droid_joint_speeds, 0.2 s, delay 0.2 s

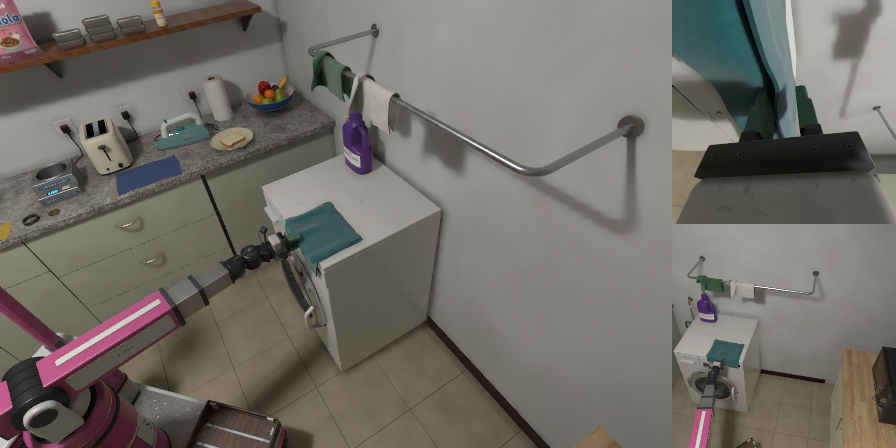R joints -58 87 73 84 -79 -13 -9, 434 722 865, 70 71 -9, 7 6 100, 29. Camera 915 -167 1860, -24 69 -68, 96 25 -9

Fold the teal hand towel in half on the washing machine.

[0.00, -0.01, 0.000, 0.000, -0.03, 0.00, 0.02, 0.93]
